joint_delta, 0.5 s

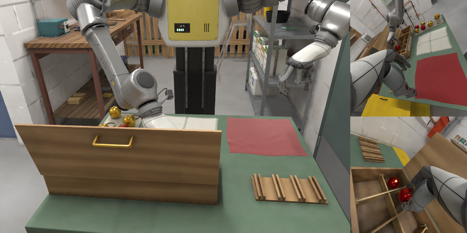R joints 91 31 -126 73 19 -3 103, 774 -9 83, 8 8 -99, 76 64 12, 29, tips 13 17 134, 16 77 135, 7 48 67, -11 47 60. L joints 61 98 -70 128 110 -39 -28, 503 347 201, 0 0 -100, -46 89 -1, 68, tips 12 -9 134, 26 -93 136, 7 -93 135, -11 -44 71. Torso joints 781. Base. Camera 1345 72 539, -88 -12 -47, -11 99 -3

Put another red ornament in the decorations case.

R462489520473490496483485t498512498i501489498m500500500r500500500 L500500500500500500500501t500500500i500500500m500500500r500500500 B500500500
